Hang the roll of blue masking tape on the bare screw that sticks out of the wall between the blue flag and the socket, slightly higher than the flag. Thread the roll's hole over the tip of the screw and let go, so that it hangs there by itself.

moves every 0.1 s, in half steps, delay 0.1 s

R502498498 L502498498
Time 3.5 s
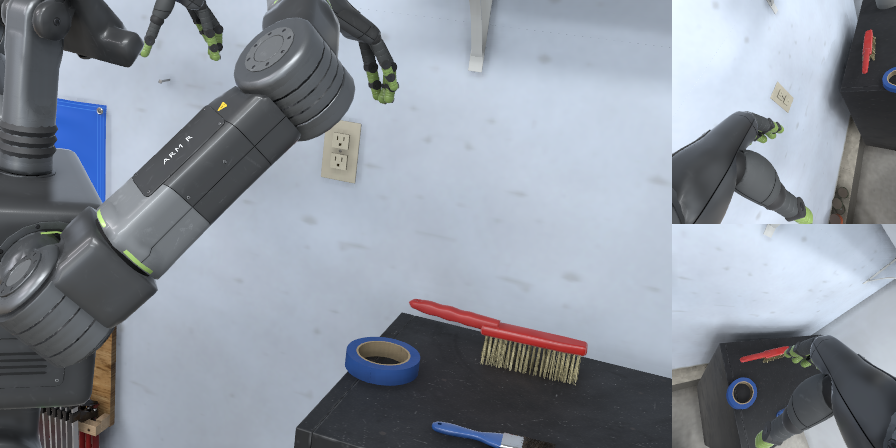C518 R506551556500600500592500539096t515488623i521606624m504606625r487607622l472604602e494535472 L440548615498600499408498461096t515512623i521394624m504394625r487393622l472396602e357549612

L502500500
L499506506
L497516517498498498500
L497528527493496497500e491532518
L499544537491496498500
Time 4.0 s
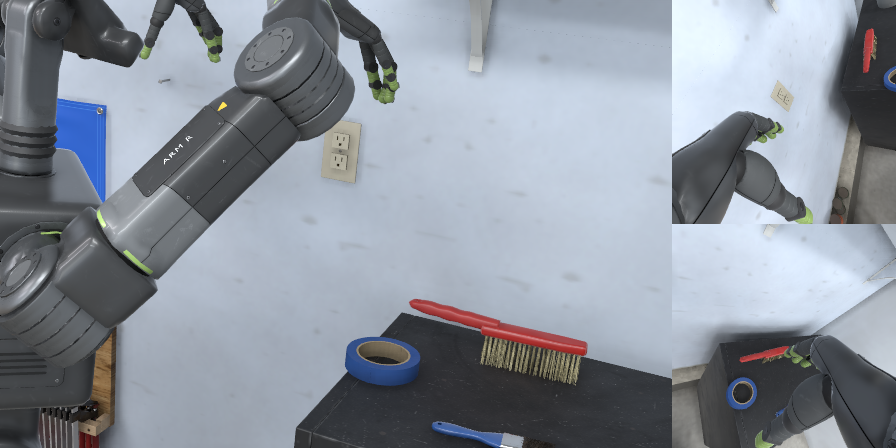C518 R506551556500600500592500539096t515488623i521606624m504606625r487607622l472604602e494535472 L440552618499600497408498460096t515512623i521394624m504394625r487393622l472396602e356553614

R502500498 L500558543489496498500e491558528
L506574544487498496500e494570536
L515586540487502496500e501580538
L528596531487506498500
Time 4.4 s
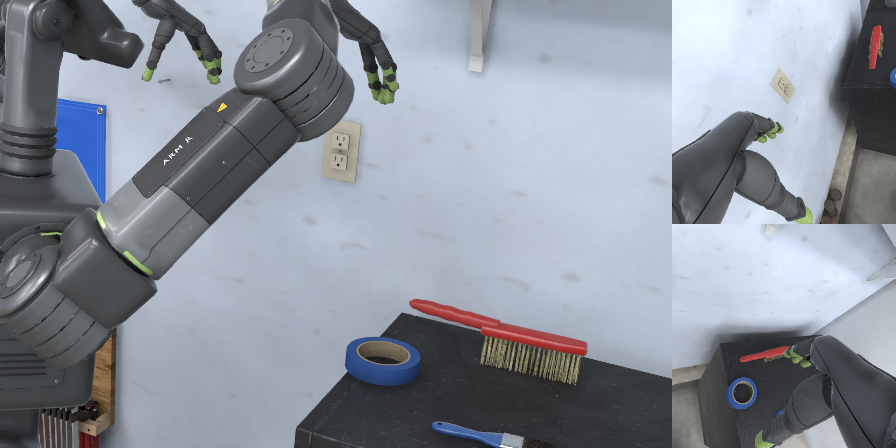C518 R506551556500600500592500539096t515488623i521606624m504606625r487607622l472604602e494535472 L441566627502599488409497459096t515512623i521394624m504394625r487393622l472396602e354566621

L542608519488510500500e527594546
L559608501487514498500
L573610478490520500500e553594543
L585604456494526499500e570588540
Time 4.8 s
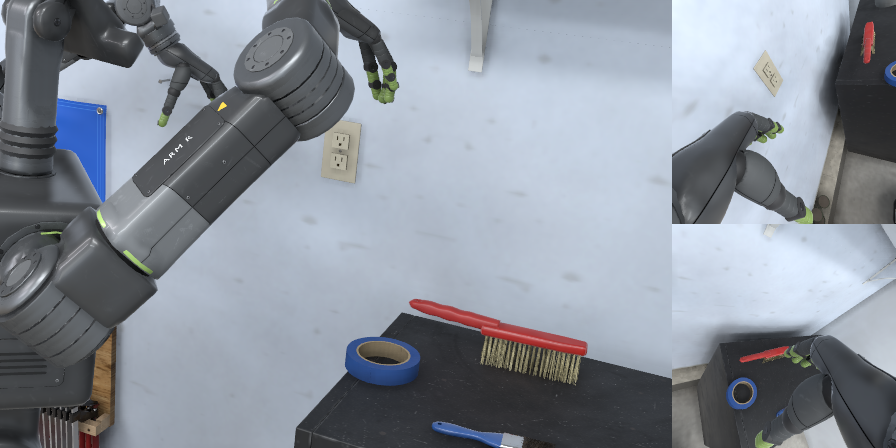C518 R506551556500600500592500539096t515488623i521606624m504606625r487607622l472604602e494535472 L451589628501598479405494469096t515512623i521394624m504394625r487393622l472396602e362586630

L594594434498532498500e584580535
L596580415502536498500e593564528
L593566400508538497500e597546521
L585558389509540496500e601536516
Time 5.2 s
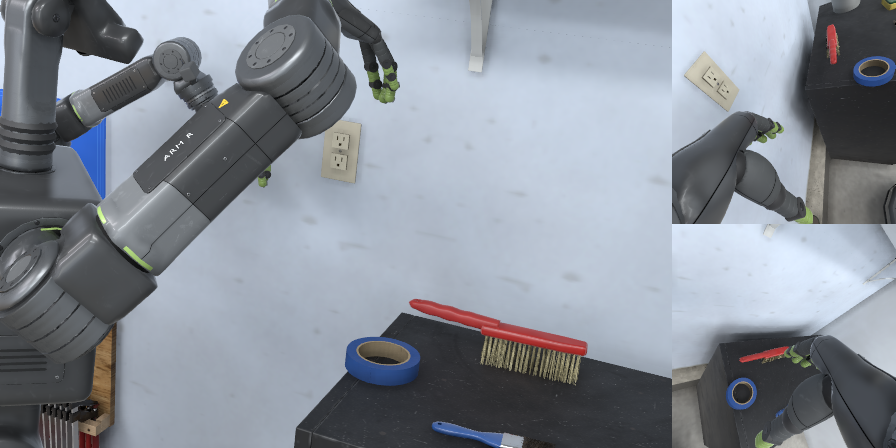C518 R507552556500600500592500539096t515488623i521606624m504606625r487607622l472604602e494535472 L470607612496598480400495493096t515512623i521394624m504394625r487393622l472396602e382600636

L573542387511538496500e597524509
L562534385513538496500e594512501
L547526392515536493500e585502497
L535522402515532493500e572498495
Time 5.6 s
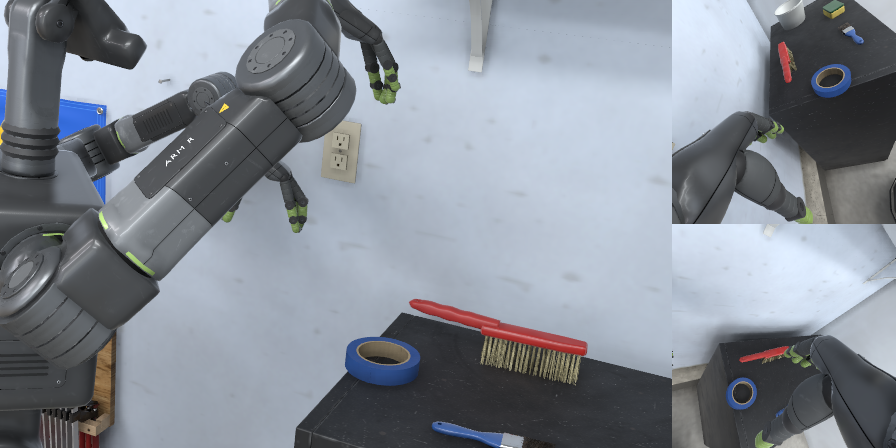C518 R507551556500600500592500539096t515488623i521606624m504606625r487607622l472604602e494535472 L483614590495599491402497520096t515512623i521394624m504394625r487393622l472396602e402603637

L525520414513528496500e566498492
L518510432509522496500
L509508450508518497500e533494494
L504504469506510497500
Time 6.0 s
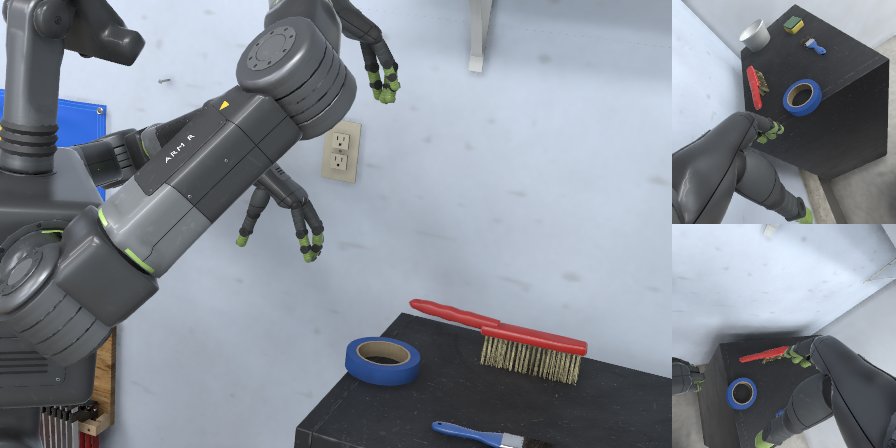C518 R507551556500600500592500539096t515488623i521606624m504606625r487607622l472604602e494535472 L487618576497600500407497536096t515512623i521394624m504394625r487393622l472396602e413603635

L501500484
hold
hold
hold
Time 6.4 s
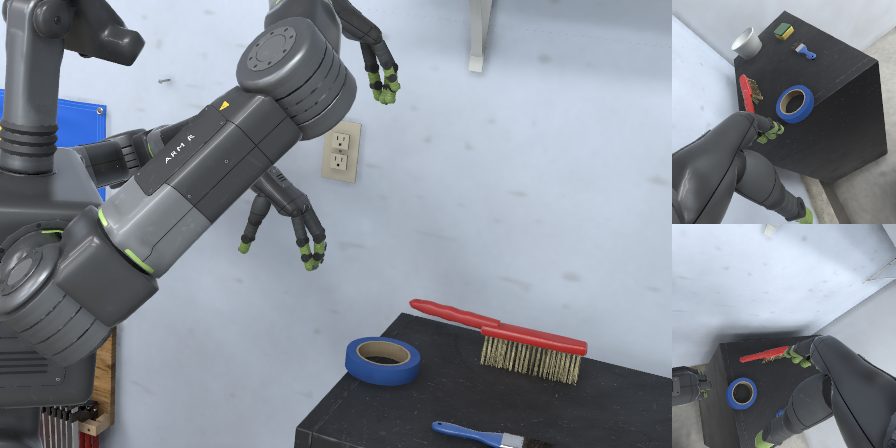C518 R507551556500600500592500539096t515488623i521606624m504606625r487607622l472604602e494535472 L487618574498600501407497537096t515512623i521394624m504394625r487393622l472396602e415602635

hold
hold
L497496496
hold
L499496496
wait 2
L512502488t500499500i500501500m500501500r500501500l500501500
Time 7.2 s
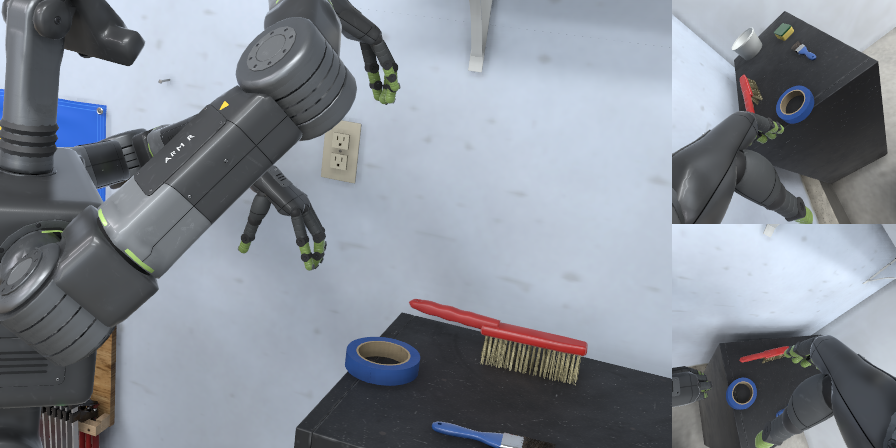C518 R507551556500600500592500539096t515488623i521606624m504606625r487607622l472604602e494535472 L487618574498600501407498537096t515512623i521394624m504394625r487393622l472396602e415602635

L529506480t500494501i500506501m500507500r500507500l500505503
L544510474t500488501i500511501m500512500r500512500l500508504
L552510472t500485501i500514501m500512500r500512500
L557512469t500487500i500512500m500512500r500512500l501507503
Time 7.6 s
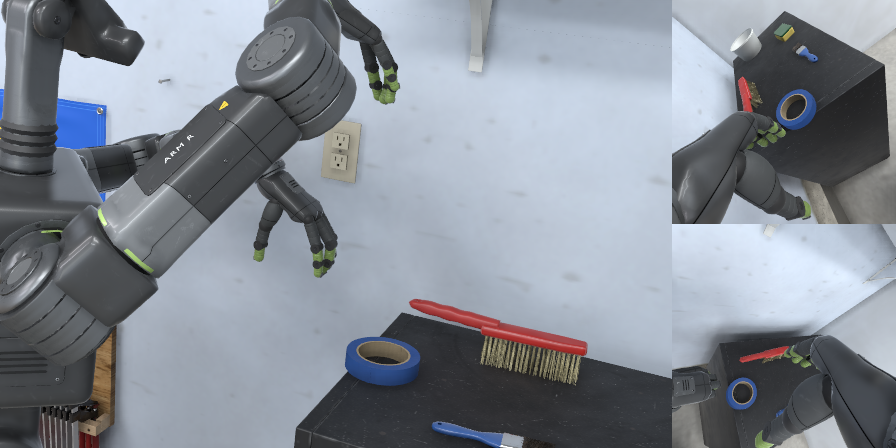C518 R507551556500600500592500539096t515488623i521606624m504606625r487607622l472604602e494535472 L497621569497600501407497537076t515498624i521408626m504406625r488406622l472404606e424604632

L561514466t500488500i500511500m500512500r500512500l501507503
L566518461t500494500i500510500m500512500r500511500l500511503
L570520459t500494500i500505500m500505500r500505500
L572520458t500499500i500500499m500499500r500503500l500506500e563504464
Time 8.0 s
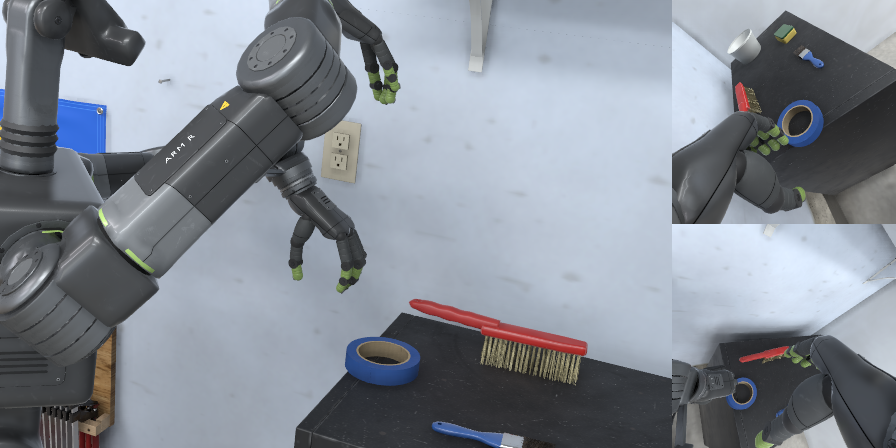C518 R507551556500600500592500539096t515488623i521606624m504606625r487607622l472604602e494535472 L511625562497600501407497537055t515489624i521419626m504418625r488417622l472415610e437606626

L572518458t500487499i500505499m500502499r500502500l500502499
L572516460t500499500i500501500m500502500
L570518461t500492499i500506500m500504500
L566520461t500504500i500499500m500501500
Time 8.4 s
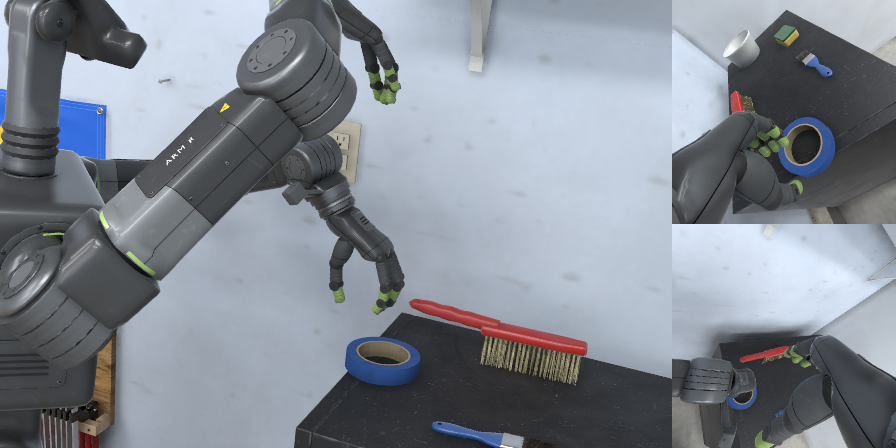C518 R507551556500600500592500539096t515488623i521606624m504606625r487607622l472604602e494535472 L526629554497600501407497537046t515482624i521422625m504420625r488419622l472417609e449606617

L563518464i500499500
L559516465
L553516468
L546512471
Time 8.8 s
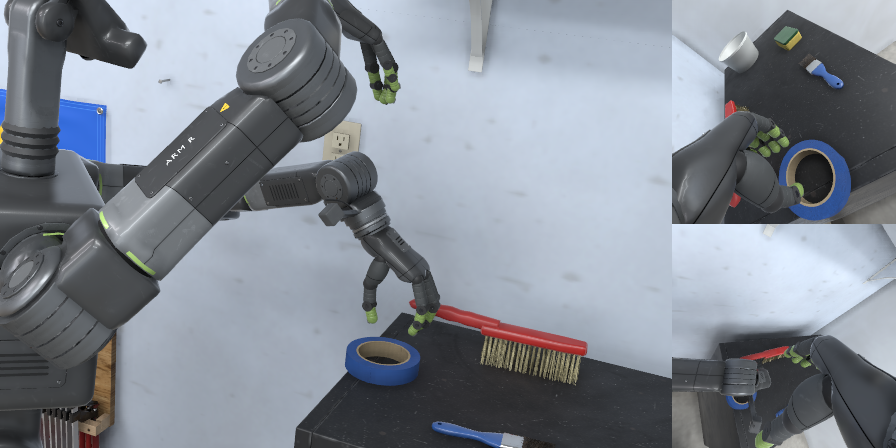C518 R507551556500600500592500539096t515488623i521606624m504606625r487607622l472604602e494535472 L537633548497600501407497537051t515486624i521420625m504420625r488419622l472417609e458607608

L536508477
L522502486
L507500495
hold
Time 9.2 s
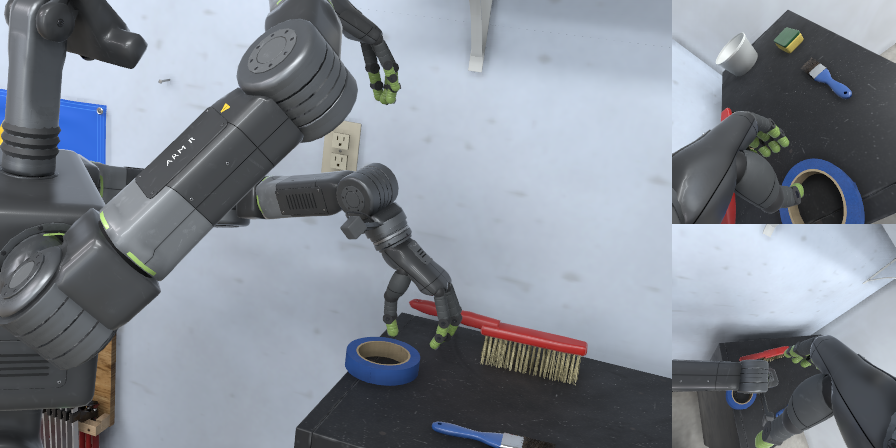C518 R507551556500600500592500539096t515488623i521606624m504606625r487607622l472604602e494535472 L542634546497600501407497537051t515486624i521420625m504420625r488419622l472417609e461607604

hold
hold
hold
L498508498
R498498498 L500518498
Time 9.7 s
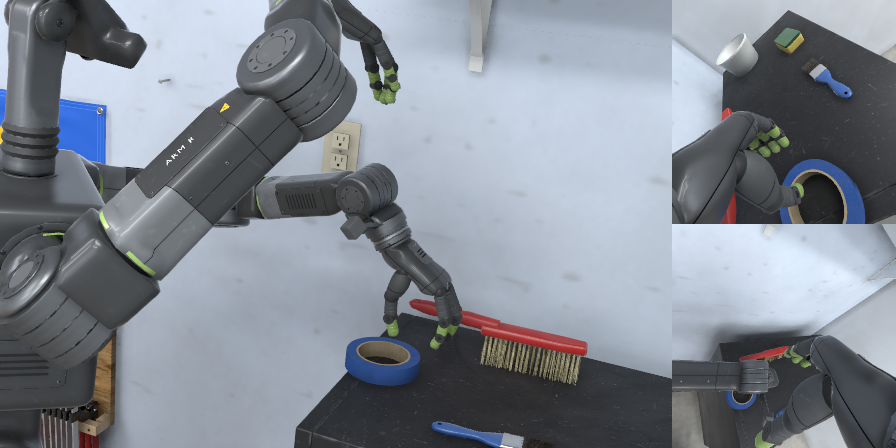C518 R507551556500600500592500539096t515488623i521606624m504606625r487607622l472604602e494535472 L542634546498600501407497537051t515486624i521420625m504420625r488419622l472417609e461608604

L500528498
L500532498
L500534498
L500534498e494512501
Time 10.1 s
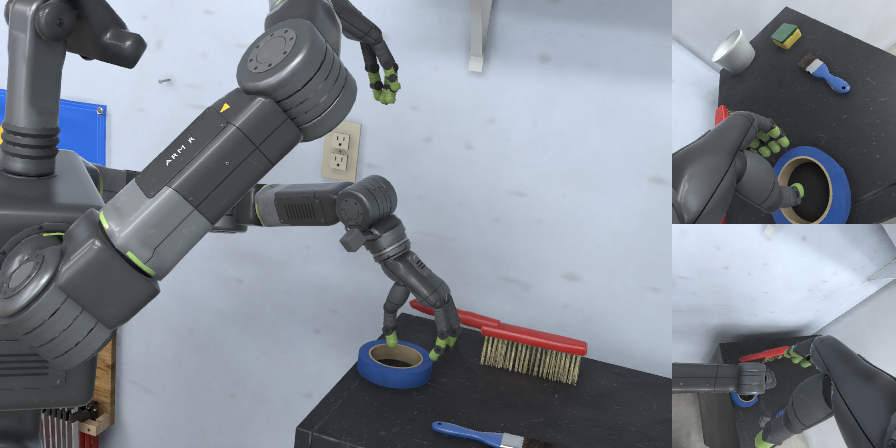C518 R507551556500600500592500539096t515488623i521606624m504606625r487607622l472604602e494535472 L542641545497600501407497537051t515486624i521420625m504420625r488419622l472417609e461611604

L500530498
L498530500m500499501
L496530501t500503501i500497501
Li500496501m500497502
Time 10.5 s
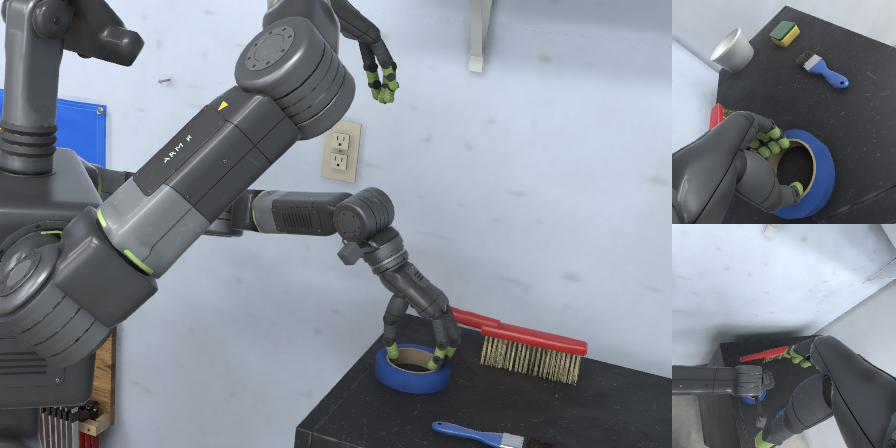C518 R506551556500600500592500539096t515488623i521606624m504606625r487607622l472604602e494535472 L542643545501600501407500537046t515484624i521423625m504422624r488420621l472417609e460612604

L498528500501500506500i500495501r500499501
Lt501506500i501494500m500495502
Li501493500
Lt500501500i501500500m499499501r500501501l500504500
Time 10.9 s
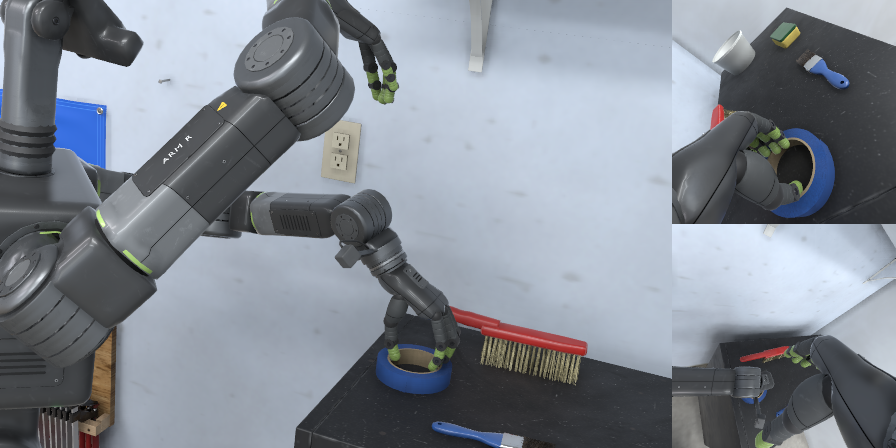C518 R506551556500600500592500539096t515488623i521606624m504606625r487607622l472604602e494535472 L543643545502600501407502538045t515482624i521422625m504422625r488419621l472417609e460613604

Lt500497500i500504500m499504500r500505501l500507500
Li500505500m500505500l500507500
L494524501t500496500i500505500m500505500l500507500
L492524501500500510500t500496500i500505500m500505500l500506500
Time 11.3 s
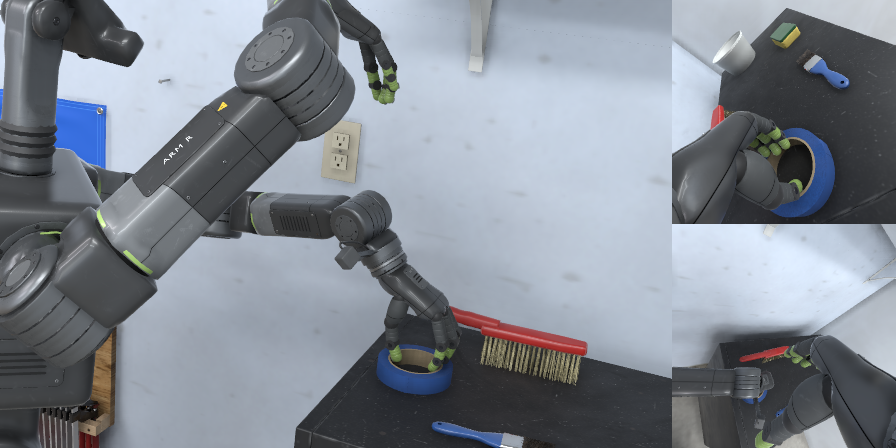C518 R507551555500600500592500539096t515488623i521606624m504606625r487607622l472604602e494535472 L543643545502600501407502538038t515480624i521426625m504427625r487420620l472425609e460613604

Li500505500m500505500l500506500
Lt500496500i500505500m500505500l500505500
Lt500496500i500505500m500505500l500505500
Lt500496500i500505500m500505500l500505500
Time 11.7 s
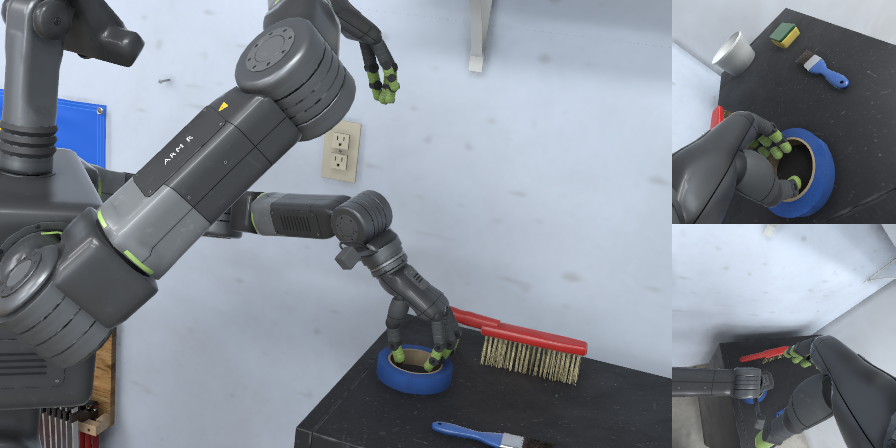C518 R507551556500600500592500539096t515488623i521606624m504606625r487607622l472604602e494535472 L543643545502600502408501538029t515476624i521432625m504432626r487420620l472431609e460613604

L494522501t500503500i500496500m500495500r500506502l500494500
L494508501t500507500i500492500m500491500r500507502l501490500
L494494501i500492500r500508502
L494478501r501508501
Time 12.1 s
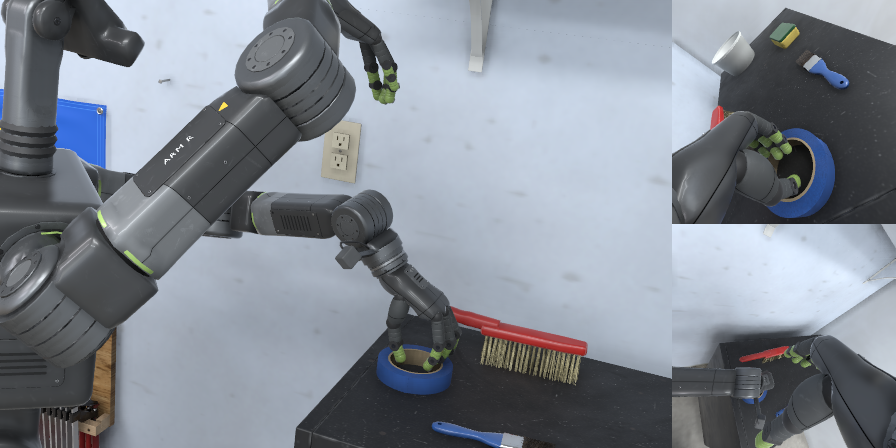C518 R507551556500600500592500539096t515488623i521606624m504606625r487607622l472604602e494535472 L543643545501600502408500538035t515479624i521428625m504428626r487423622l472426609e460612604

L498466498t500501500
L511462492r501500500
L522470488r500497500
L538480485
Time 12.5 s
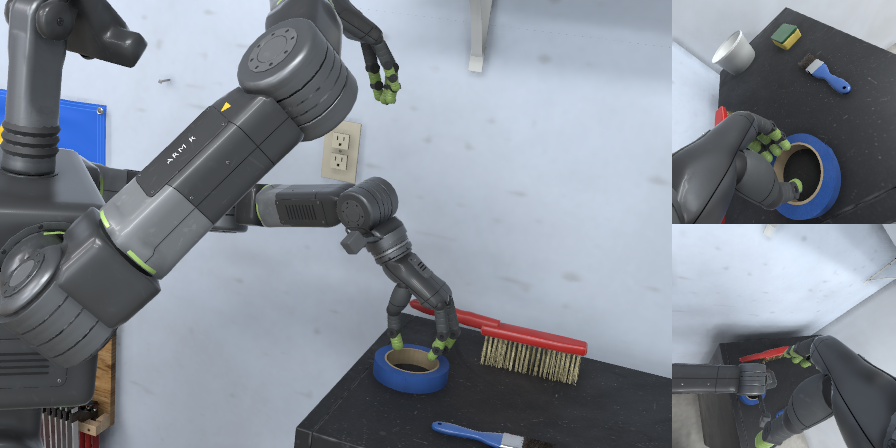C518 R507551556500600500592500539096t515488623i521606624m504606625r487607622l472604602e494535472 L544637544498600501407498538040t515481624i521426625m504426626r488427622l473424609e463608601

L548492483r499498499
L545502482
L536506485
L519502492
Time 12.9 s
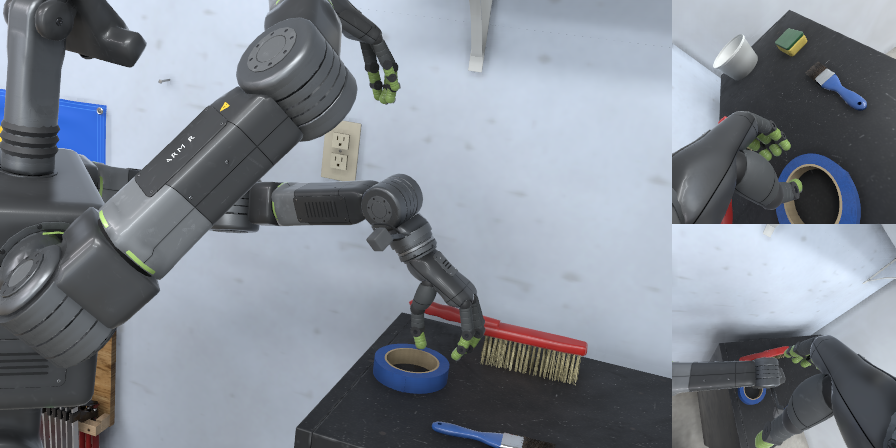C518 R507551556500600500592500539096t515488623i521606624m504606625r487607622l472604602e494535472 L554637541497600501408497538040t515481624i521426625m504426626r487425621l473424609e468606593

hold
hold
hold
hold
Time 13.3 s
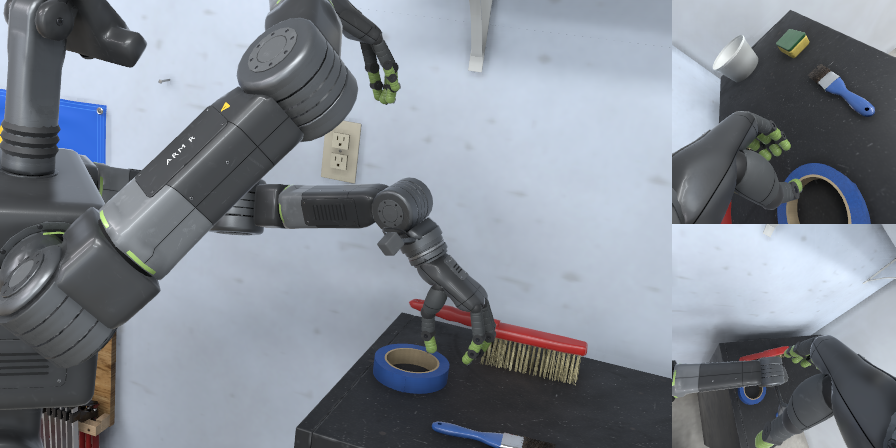C518 R507551556500600500592500539096t515488623i521606624m504606625r487607622l472604602e494535472 L554637541498600501407498538040t515481624i521426625m504426626r487425621l473424609e468606592

hold
hold
L498500500
hold
hold
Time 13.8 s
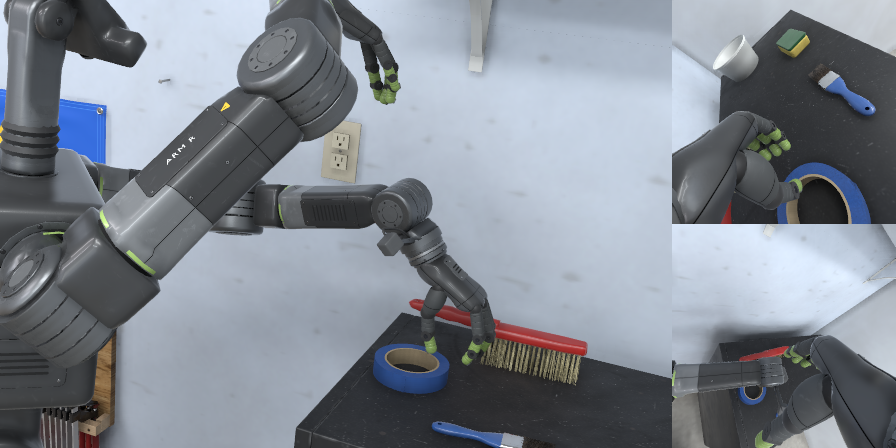C518 R507551556500600500592500539096t515488623i521606624m504606625r487607622l472604602e494535472 L555637541498600501407498538040t515481624i521426625m504426626r487425621l473424609e468606593

hold
L496504499t500504500i500496500m500496500r500496500l500495500
L493512497
L493520497
L494524499
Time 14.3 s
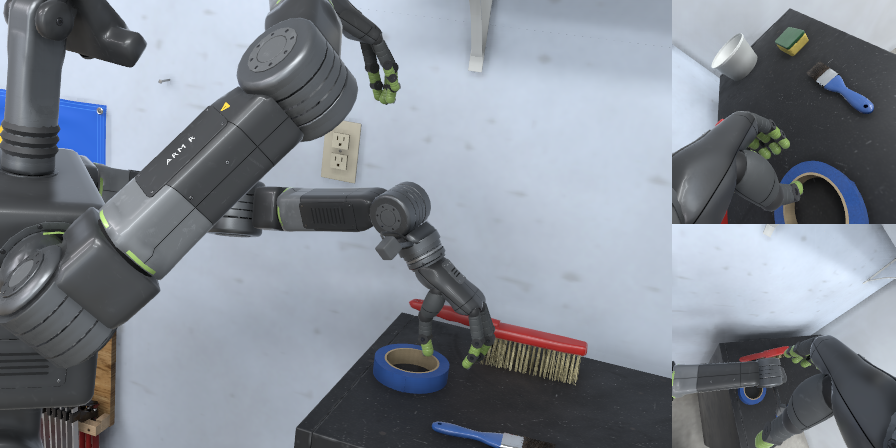C518 R507551556500600500592500539096t515488623i521606624m504606625r487607622l472604602e494535472 L554639541498600501407498538047t515484624i521422625m504422626r487422621l473419609e468608593

L492524499
L490524500
L492520499
L494518499
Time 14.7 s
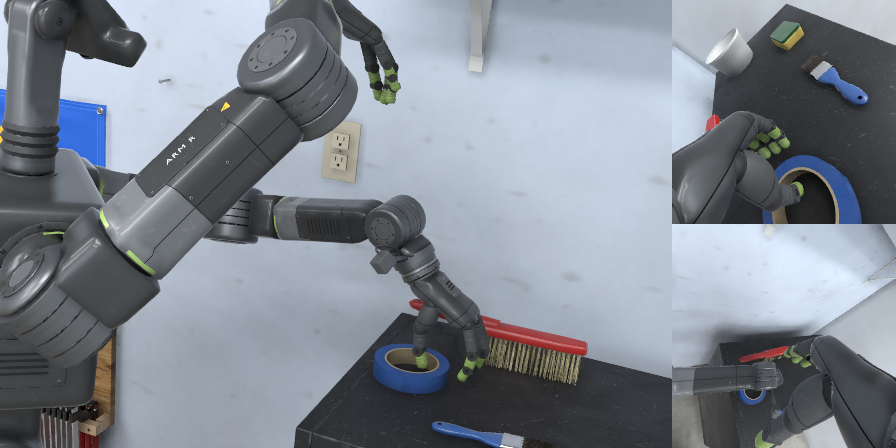C518 R507551556500600500592500539096t515488623i521606624m504606625r487607622l472604602e494535472 L552645541498600501407498538047t515485624i521422625m504422626r487422621l473419609e467611594

hold
hold
L498498500
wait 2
Lt500494500i500505500m500506500r500505500l500506500
hold
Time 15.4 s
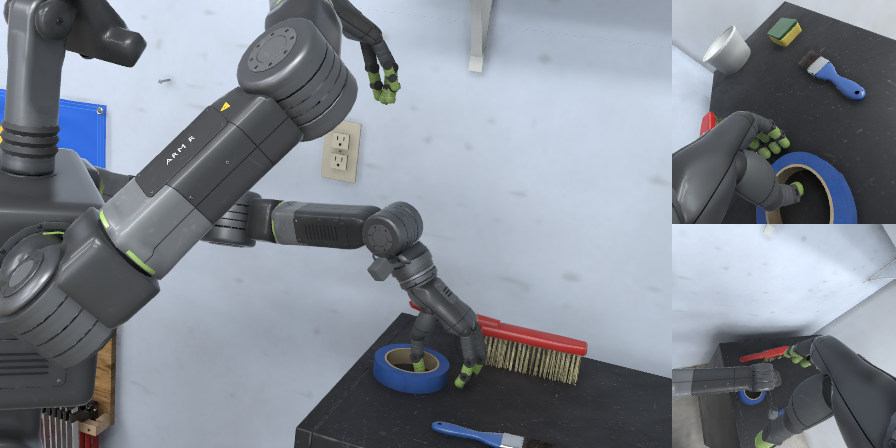C518 R507551556500600500592500539096t515488623i521606624m504606625r487607622l472604602e494535472 L552646541498600501407498538047t515484624i521422625m504422626r487422621l473419609e466612594

Lt500494500i500505500m500506500r500505500l500506500
Lt500496500i500505500m500506500r500505500l500506500
Lt500496500i500505500m500506500r500504500l500505500
Lt500496500i500505500m500506500r500504500l500505500
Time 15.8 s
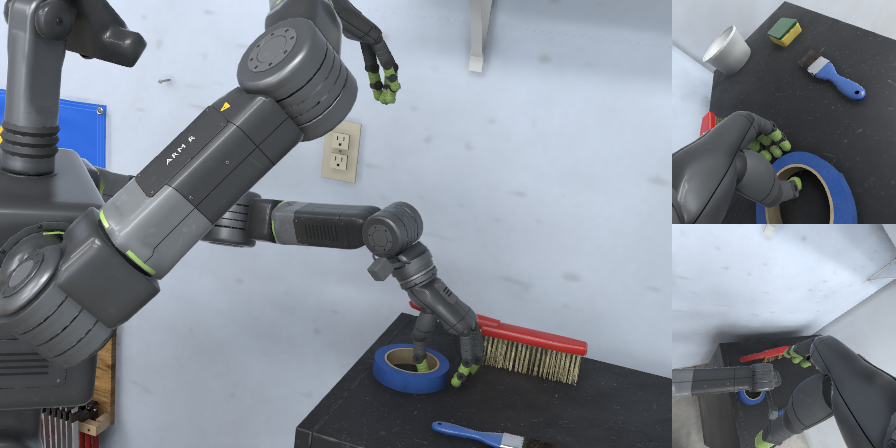C518 R507551556500600500592500539096t515488623i521606624m504606625r487607622l472604602e494535472 L552646541498600501407498538031t515477624i521430625m504431626r487429621l473429609e466612594

Lt500496500i500505500m500506500r500504500l500505500
Lt500496500i500505500m500506500r500504500l500505500
Lt500495500i500505500m500506500r500504500l500505500
Lt500495500i500505500m500506500r500504500l500504500
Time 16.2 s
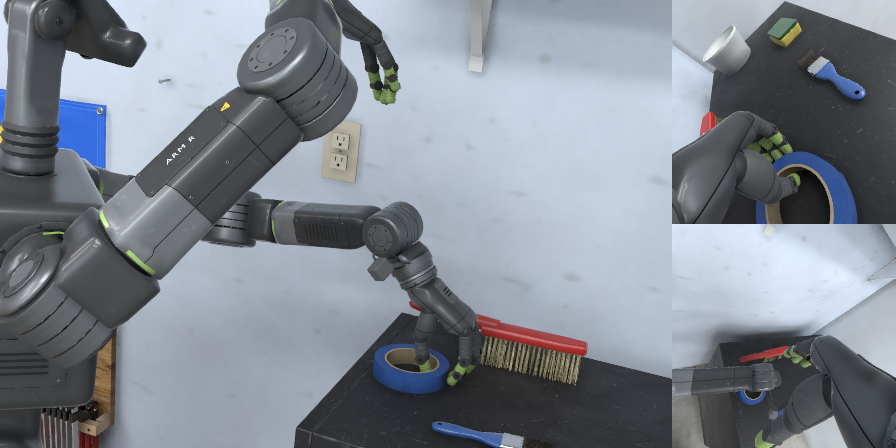C518 R507551556500600500592500539096t515488623i521606624m504606625r487607622l472604602e494535472 L552646541498600501407498538021t515473625i521436625m504438626r487434621l473434609e466612594

Lt500495500i500505500m500506500r500504500l500504500
Lt499500500i500506500m500501499r500504500l500504500
Li500506500r500504500l500504500
Li500506500r500504500l500504500
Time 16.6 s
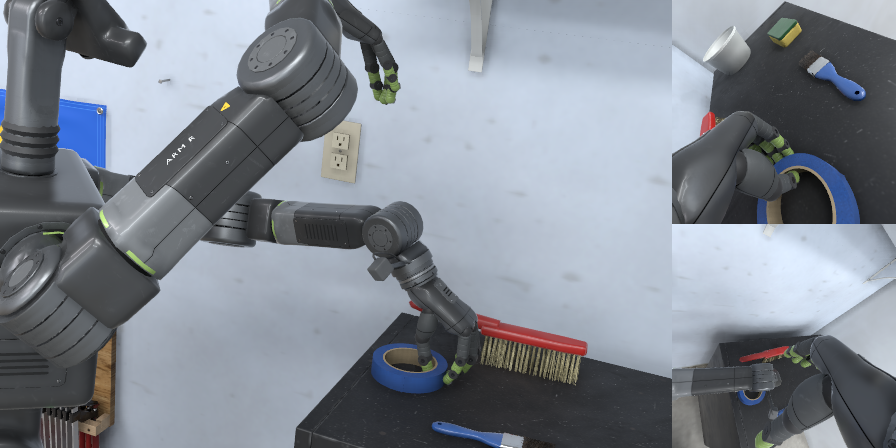C518 R507551556500600500592500539096t515488623i521606624m504606625r487607622l472604602e494535472 L552646541498600501407498538014t515471625i521442626m504441626r487439621l472439609e466612594

Lt501492498i500503499m500503499r500506500l500506500
Lt502478493i499509496m500506498r500508500
Lt504466487i499515493m501509497
L498496498t504465484i499518491m501510495
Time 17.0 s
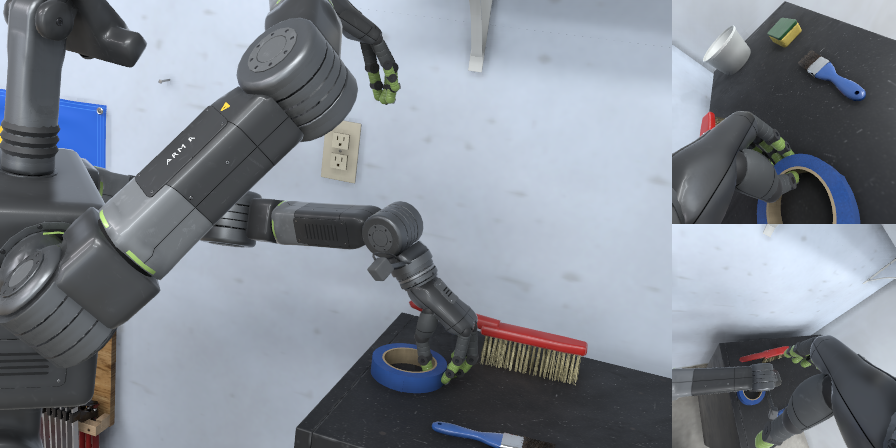C518 R507551556500600500592500539096t515488623i521606624m504606625r487607622l472604602e494535472 L552646541498600501407498538011t515468624i521443626m504441625r487447621l472445609e466612594

L498490500i498520491m501511495l500501500
L498480500t503466485m500512495r501505498
L496470503l500501500e503480506
L492462503t503465484r502507497
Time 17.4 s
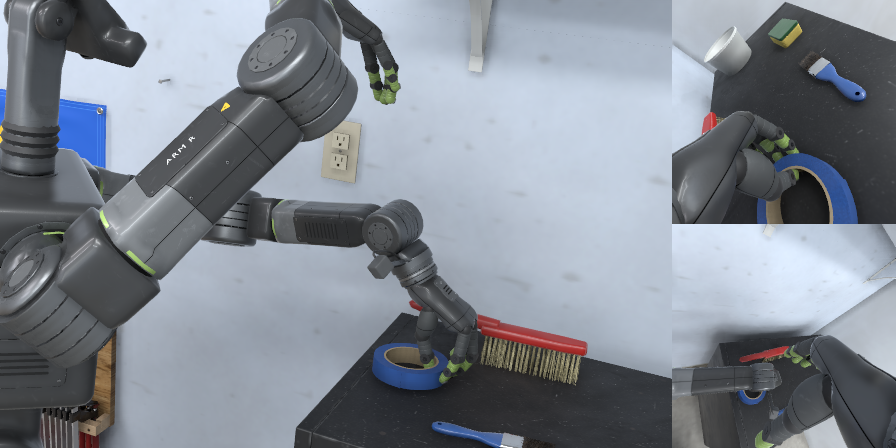C518 R507551556500600500592500539096t515488623i521606624m504606625r487607622l472604602e494535472 L552643541498600501407498538009t516469625i529447625m504442625r487447622l472446609e466610595

L485460509t503467486i491515493m501510496
L479458516t503464483i491517491m501510495
L469468522
L467474522r500503498
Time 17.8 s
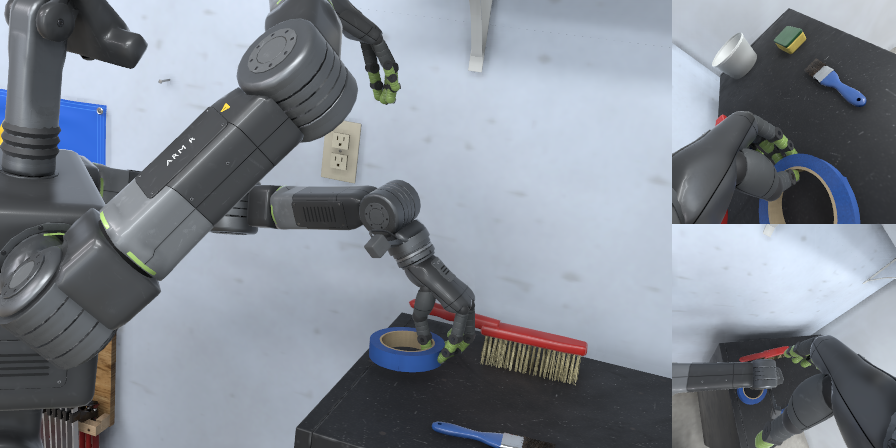C518 R507551556500600500592500539096t515488623i521606624m504606625r487607622l472604602e494535472 L549637544498600501407498538010t516468624i520443625m504443625r488450621l472447609e465607599

L476484515t503466484r499500500
hold
hold
Lt502467485m501509496r501501500
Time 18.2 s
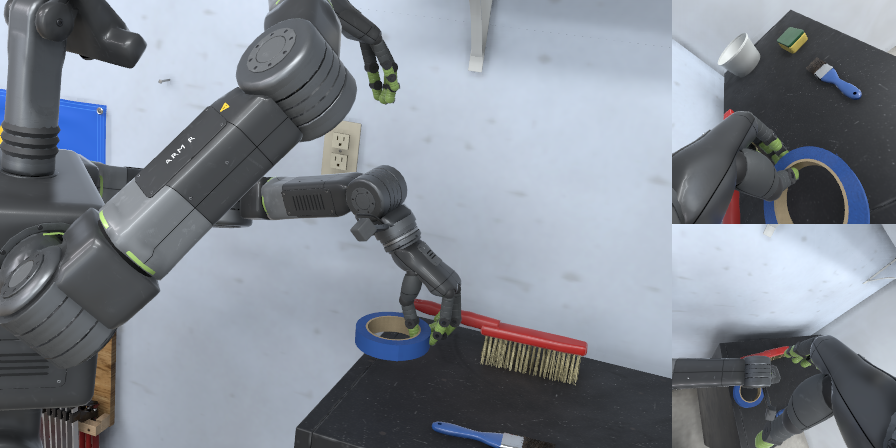C518 R507551556500600500592500539096t515488623i521606624m504606625r487607622l472604602e494535472 L545634547498600501407498538009t517467624i516442625m504443625r488451620l472447609e463607602

hold
L494496501
L487496508t501467485i503522491
L477494516
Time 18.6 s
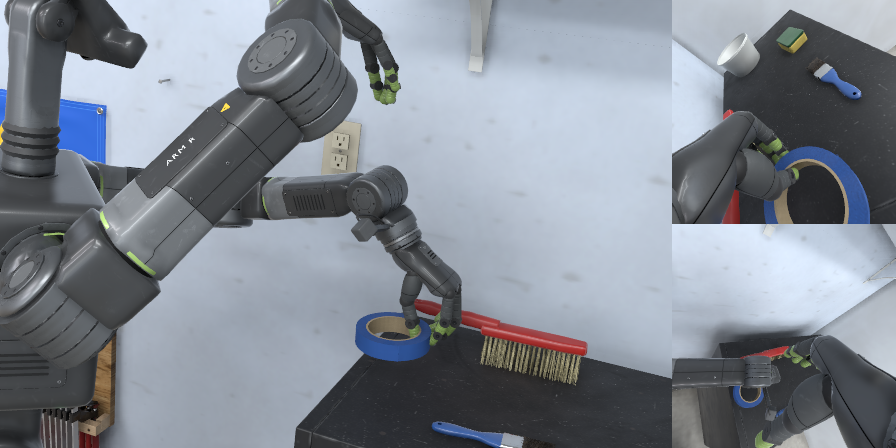C518 R507551556500600500592500539096t515488623i521606624m504606625r487607622l472604602e494535472 L545634547498600501407498538009t517467624i519442626m504443625r489452620l472447609e462607603

L464490527
L454486537t499466484i494519491r500504498
L444484547
L434482553t500465484i492516492r501507497
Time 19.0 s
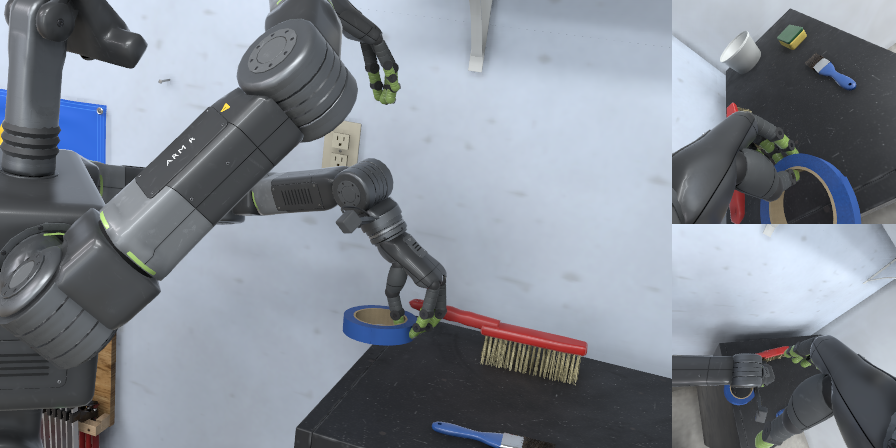C518 R507551556500600500592500539096t515488623i521606624m504606625r487607622l472604602e494535472 L538633553498600501407498538009t516469624i528446625m504443625r488448622l472447609e455608611

L429478558e439492558
L429476558
L428476560
L427478558i497519491
